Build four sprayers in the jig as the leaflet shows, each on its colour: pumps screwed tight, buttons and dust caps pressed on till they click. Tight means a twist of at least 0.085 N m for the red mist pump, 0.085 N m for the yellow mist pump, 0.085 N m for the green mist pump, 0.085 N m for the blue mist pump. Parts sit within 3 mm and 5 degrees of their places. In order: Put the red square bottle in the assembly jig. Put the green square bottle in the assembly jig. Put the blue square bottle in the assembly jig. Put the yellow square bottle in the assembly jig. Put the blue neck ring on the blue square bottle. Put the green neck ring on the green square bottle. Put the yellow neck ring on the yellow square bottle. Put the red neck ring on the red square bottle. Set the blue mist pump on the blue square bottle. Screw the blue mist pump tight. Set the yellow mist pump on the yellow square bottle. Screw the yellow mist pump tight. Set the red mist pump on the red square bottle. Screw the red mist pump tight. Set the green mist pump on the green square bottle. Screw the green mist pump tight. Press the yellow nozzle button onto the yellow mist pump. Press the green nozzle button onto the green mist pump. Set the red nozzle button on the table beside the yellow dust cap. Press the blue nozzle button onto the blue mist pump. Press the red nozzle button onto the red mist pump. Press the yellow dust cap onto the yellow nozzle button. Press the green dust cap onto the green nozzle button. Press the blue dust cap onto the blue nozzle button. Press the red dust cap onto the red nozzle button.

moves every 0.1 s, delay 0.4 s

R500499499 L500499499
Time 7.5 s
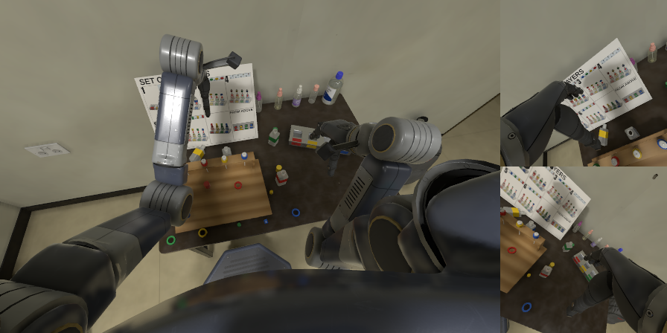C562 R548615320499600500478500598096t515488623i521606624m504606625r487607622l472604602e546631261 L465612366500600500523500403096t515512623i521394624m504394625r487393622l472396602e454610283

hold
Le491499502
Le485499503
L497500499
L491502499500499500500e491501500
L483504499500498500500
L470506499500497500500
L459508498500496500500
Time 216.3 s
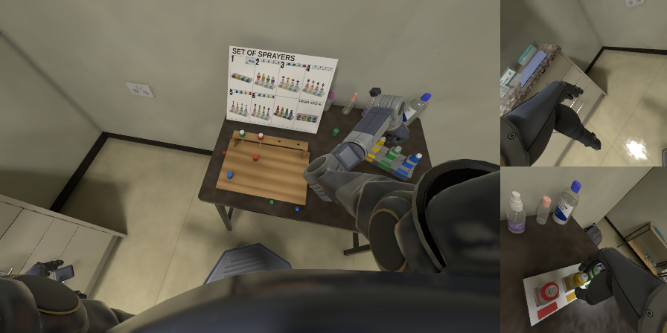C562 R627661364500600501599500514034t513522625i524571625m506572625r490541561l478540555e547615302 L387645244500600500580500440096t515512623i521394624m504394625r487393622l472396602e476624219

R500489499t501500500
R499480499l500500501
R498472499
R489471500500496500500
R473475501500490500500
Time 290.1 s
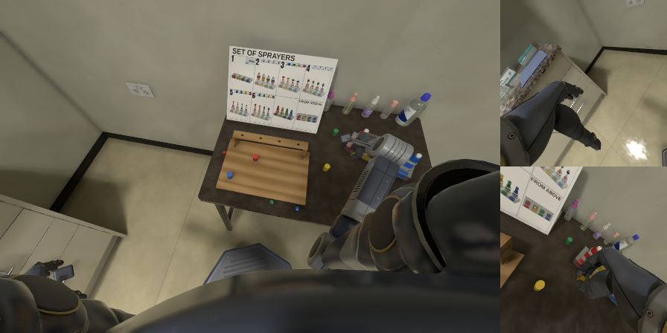C562 R599655349500600503536497593004t515538624i524556625m506558625r490542557l478542551e552631264 L387645245500600500580500440096t515512623i521394624m504394625r487393622l472396602e476624219

R534496516m500491496
R524506512501499499500t501517494i499491497
R512510506
R504510501i498492497
R500506499t500515494i498493497
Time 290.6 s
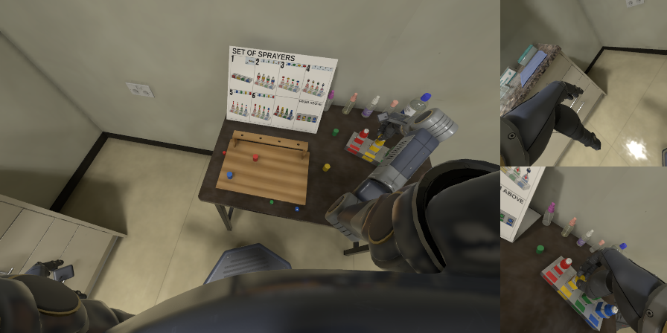C562 R622648362500600505532495595003t515539624i524556625m506558625r490543556l478542551e565623284 L387645245500600500580500440096t515512623i521394624m504394625r487393622l472396602e475624219

Rt500513495i498494498m500493497
Rt500511496i498495498m500494497
Rt500510496i498496498
Rt500510497
Rt500510497
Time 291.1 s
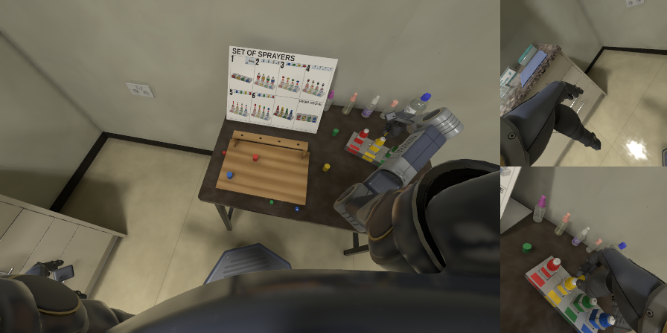C562 R627653364501600506531494595003t515539624i524556625m506558625r490543556l478542551e567622285 L387645245500600500580500440096t515512623i521394624m504394625r487393622l472396602e475624219

R499499499t500514495i499493498m500492497
R498499498t501516494m500491496
hold
Rt501514495m500492496
Rt500512496i499494498m500493497
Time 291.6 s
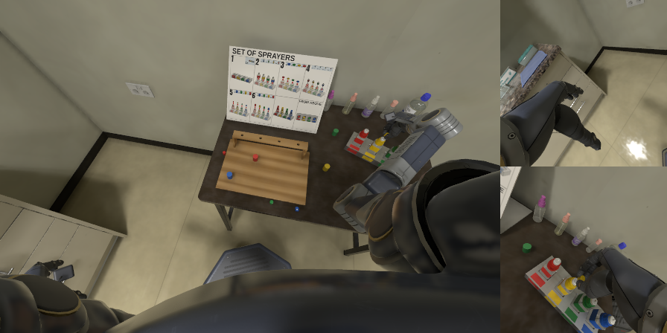C562 R627652364501600506531494595004t515538624i523556625m506558625r490543556l478542551e567623285 L387645245500600500580500440096t515512623i521394624m504394625r487393622l472396602e475624219

Rt500511496i499495498m500494497
Rt500510496i499496498
Rt500509497
R500500499
R500502499t501513496i498495499m499492497
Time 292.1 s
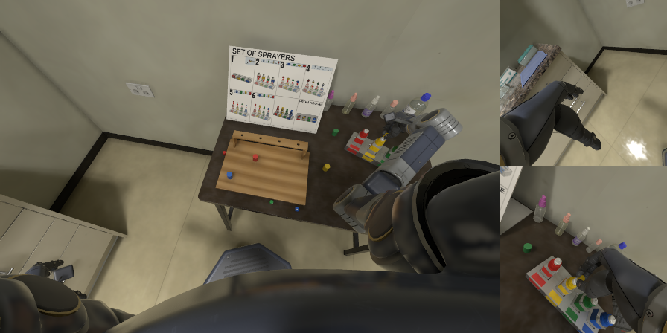C562 R627652364501600506531494595004t515538624i524556625m507558625r490543556l478542551e566623285 L387645245500600500580500440096t515512623i521394624m504394625r487393622l472396602e475624219

R500504498t501516494i498494498m499491496
R499504498i498493498
R499503499t501514495m500492496
Rt501512496i499494498
Rt501511496m500493497
